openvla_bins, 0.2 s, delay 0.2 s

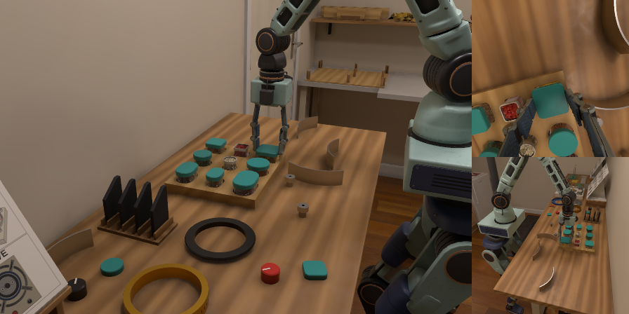R 91 -34 1130, -1 92 40, 93 15 -32, 59. Base. Camera 496, 0 -91 -41

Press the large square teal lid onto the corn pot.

128 128 128 130 128 128 137 128 128 128
